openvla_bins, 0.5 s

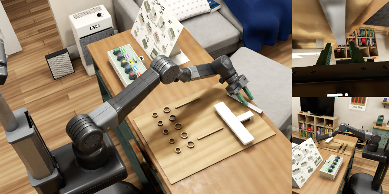R 508 17 1773, 60 79 10, 69 -58 43, 40. Base. Camera 1432, -8 -66 -75

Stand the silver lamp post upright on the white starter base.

130 139 140 128 128 128 92 128 128 128
